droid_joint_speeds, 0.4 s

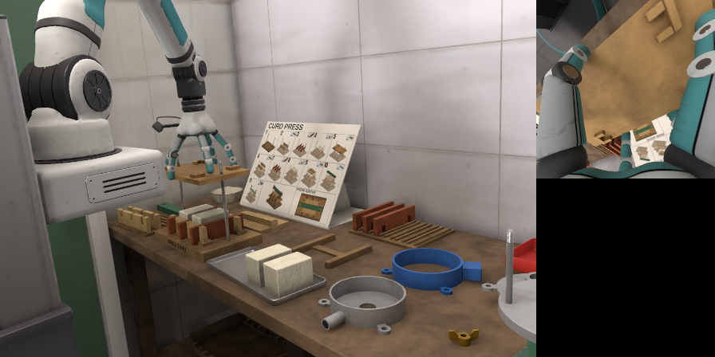R joints -29 20 120 0 39 34, 451 219 200, 0 0 -100, 100 -9 0, 155, tips 0 -86 148, 112 -36 129, 49 70 148, -49 70 147, -111 -36 130. Torso joints 754. Base. Camera -243 -822 423, 65 73 -21, 73 -68 -9

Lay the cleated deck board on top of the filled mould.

[0.00, 0.35, 0.00, 0.00, -0.35, 0.00, 0.12, 0.000, 0.000, 0.000, 0.000, 0.000, 0.000, 0.000, 0.000, 0.000, 0.000, 0.000, 0.000, 0.000, 0.000, 0.000, 0.000, 0.000, 0.000, 0.000]
